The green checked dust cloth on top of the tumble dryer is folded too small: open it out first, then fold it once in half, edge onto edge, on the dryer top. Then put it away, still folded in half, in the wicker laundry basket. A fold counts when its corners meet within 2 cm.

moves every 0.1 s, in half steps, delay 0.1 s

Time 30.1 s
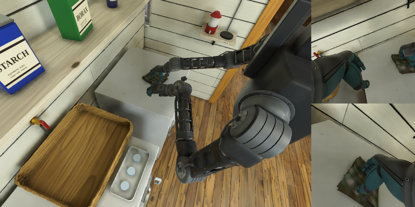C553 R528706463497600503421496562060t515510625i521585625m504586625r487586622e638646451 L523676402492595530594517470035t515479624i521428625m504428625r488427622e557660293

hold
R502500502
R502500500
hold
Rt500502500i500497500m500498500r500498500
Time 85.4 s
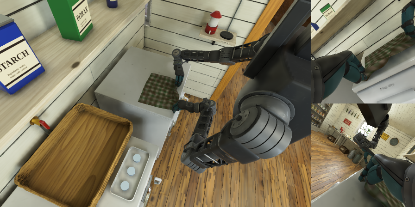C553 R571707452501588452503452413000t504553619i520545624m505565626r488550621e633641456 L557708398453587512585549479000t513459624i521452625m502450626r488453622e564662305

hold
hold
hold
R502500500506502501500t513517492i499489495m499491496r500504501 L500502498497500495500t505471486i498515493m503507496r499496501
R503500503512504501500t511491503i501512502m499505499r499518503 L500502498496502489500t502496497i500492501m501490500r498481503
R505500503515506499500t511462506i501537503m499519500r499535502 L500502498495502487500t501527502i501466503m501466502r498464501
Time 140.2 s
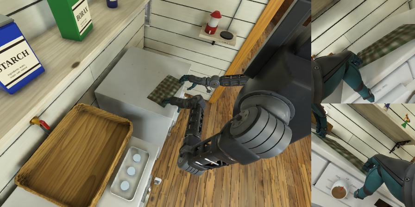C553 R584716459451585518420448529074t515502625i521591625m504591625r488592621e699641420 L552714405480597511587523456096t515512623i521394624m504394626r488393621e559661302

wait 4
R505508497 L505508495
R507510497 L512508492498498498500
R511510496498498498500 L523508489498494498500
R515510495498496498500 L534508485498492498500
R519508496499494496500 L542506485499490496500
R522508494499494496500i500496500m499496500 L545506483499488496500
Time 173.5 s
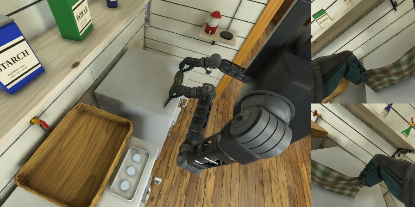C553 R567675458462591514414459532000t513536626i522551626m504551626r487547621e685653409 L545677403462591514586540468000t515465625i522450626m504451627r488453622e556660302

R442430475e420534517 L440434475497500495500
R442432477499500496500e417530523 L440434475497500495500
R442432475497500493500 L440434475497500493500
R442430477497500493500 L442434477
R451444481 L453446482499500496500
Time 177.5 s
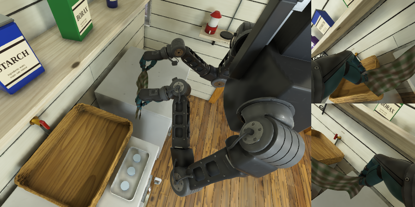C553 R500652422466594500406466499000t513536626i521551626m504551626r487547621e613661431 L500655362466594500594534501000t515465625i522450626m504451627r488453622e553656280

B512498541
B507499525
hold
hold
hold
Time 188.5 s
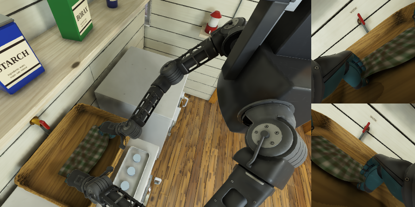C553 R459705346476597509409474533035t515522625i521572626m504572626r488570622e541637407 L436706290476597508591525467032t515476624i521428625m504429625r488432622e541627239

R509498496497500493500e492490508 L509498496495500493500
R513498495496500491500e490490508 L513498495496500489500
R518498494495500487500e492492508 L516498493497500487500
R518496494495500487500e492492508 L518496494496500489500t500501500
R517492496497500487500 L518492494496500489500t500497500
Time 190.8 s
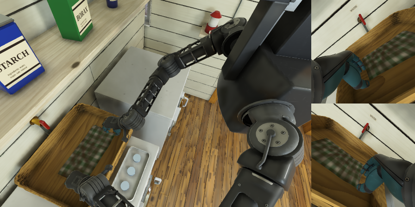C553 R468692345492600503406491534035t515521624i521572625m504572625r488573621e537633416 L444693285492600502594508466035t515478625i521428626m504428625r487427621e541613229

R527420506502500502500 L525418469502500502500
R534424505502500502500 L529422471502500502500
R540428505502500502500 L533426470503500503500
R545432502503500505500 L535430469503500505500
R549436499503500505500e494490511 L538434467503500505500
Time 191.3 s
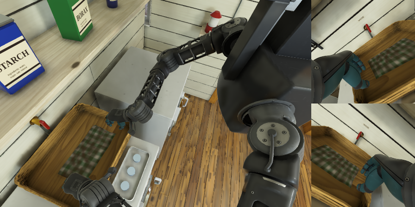C553 R476673347489599503407488534035t515521624i521572625m504572625r488573621e536630423 L451673279489599504593512466035t515478625i521428626m504428625r487427621e552601218

R552436497503500505500e492488508 L540436468503500505500
R551436499503500505500e493488505 L540436468503500505500
R549440499503500505500e494490499 L538440467503500507500
R531464499 L525460479
R513486499502500502500
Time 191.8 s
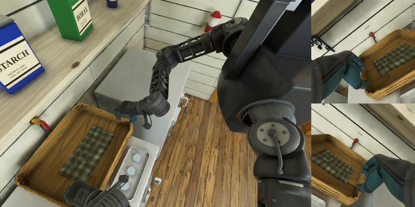C553 R488657346484599505407483533035t515521624i521572625m504572625r488573621e534628424 L461657270483598506592518466035t515478625i521428626m504428625r487427621e564589212

hold
hold
R500502500
hold
hold
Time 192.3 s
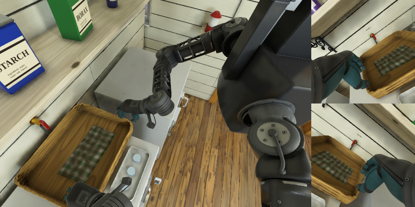C553 R489656346483598506407482533035t515521624i521572625m504572625r488573621e534628424 L461656270484598506592517466035t515478625i521428626m504428625r487427621e564589212

hold
hold
hold
hold
hold
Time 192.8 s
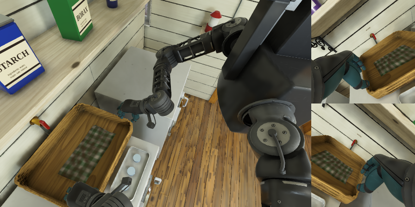C553 R489656346483598506407482533035t515521624i521572625m504572625r488573621e534628424 L461656270484598506592517466035t515478625i521428626m504428625r487427621e564589212

hold
hold
hold
hold
hold
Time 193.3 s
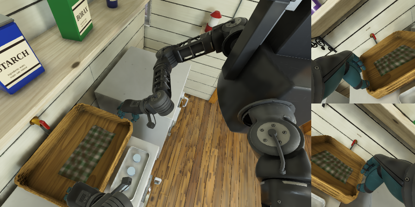C553 R489656346483598506407482533035t515521624i521572625m504572625r488573621e534628424 L461656270484598506592517466035t515478625i521428626m504428625r487427621e564589212

done
